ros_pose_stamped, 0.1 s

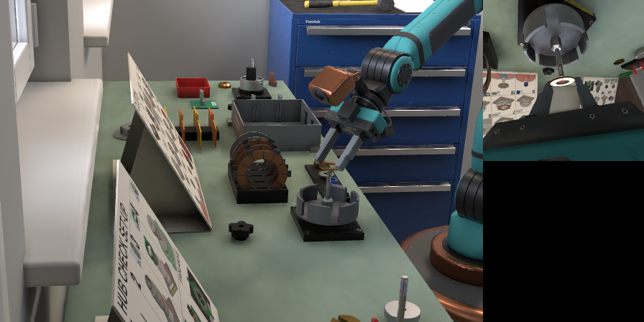R 491 523 141, 46 56 -69, -77 64 0, 43. Base. Camera 531 2014 676, 8 -94 -34, -99 -10 3
pose: {position: {x: 0.4910, y: 0.5227, z: 0.1412}, orientation: {x: -0.392, y: 0.833, z: 0.167, w: 0.354}}
gripper: {position: 0.0426}
base: {forward: 0.0000, left: 0.0000, turn_left: 0.000}

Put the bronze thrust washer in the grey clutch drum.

pose: {position: {x: 0.4915, y: 0.5227, z: 0.1348}, orientation: {x: -0.393, y: 0.834, z: 0.165, w: 0.350}}
gripper: {position: 0.0329}
base: {forward: 0.0000, left: -0.0001, turn_left: 0.000}
